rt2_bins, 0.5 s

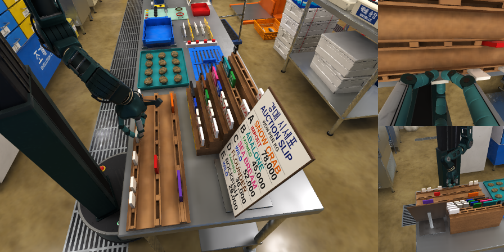R 171 -186 857, -6 -14 -99, -80 -59 13, 10, tips 0 -14 152, 8 5 154, -15 9 153. Base. Camera 115 -682 1411, 31 58 -75, 87 -49 -3

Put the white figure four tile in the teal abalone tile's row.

0 127 130 138 128 128 128 239 128 143 120 112 119 114 146 117 115 128 128 128
